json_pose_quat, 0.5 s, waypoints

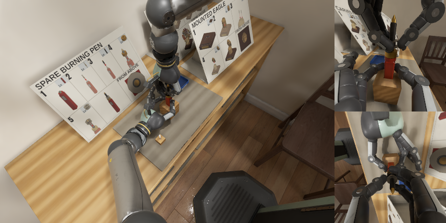R 559 -23 171, 0 -2 -100, 100 1 0, 19, tips 0 -15 144, 23 6 143, 0 22 148, -23 6 143. L 560 -19 109, 11 -99 -8, -99 -11 1, 16, tips 0 16 144, 23 -78 145, 0 -17 146, -23 -84 143. Base. Camera 266 284 717, 37 -37 -85, -75 -66 -5
{"right": {"position": [0.559, -0.023, 0.171], "rotation": [0.006, 0.702, 0.712, -0.008], "gripper": 0.019, "thumb": [0.000, -0.015, 0.144], "index": [0.023, 0.006, 0.143], "middle": [0.000, 0.022, 0.148], "ring": [-0.023, 0.006, 0.143]}, "left": {"position": [0.560, -0.019, 0.109], "rotation": [0.452, 0.551, -0.488, 0.503], "gripper": 0.016, "thumb": [0.000, 0.016, 0.144], "index": [0.023, -0.078, 0.145], "middle": [0.000, -0.017, 0.146], "ring": [-0.023, -0.084, 0.143]}, "base": [0.000, 0.000, 0.000]}

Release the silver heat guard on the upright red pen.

{"right": {"position": [0.561, -0.023, 0.155], "rotation": [0.006, 0.702, 0.712, -0.009], "gripper": 0.029, "thumb": [0.000, -0.021, 0.145], "index": [0.023, 0.016, 0.146], "middle": [0.000, 0.024, 0.147], "ring": [-0.023, 0.016, 0.146]}, "left": {"rotation": [0.452, 0.552, -0.489, 0.503], "gripper": 0.001, "thumb": [0.000, -0.004, 0.135], "middle": [0.000, 0.016, 0.129], "ring": [-0.023, -0.089, 0.140]}}
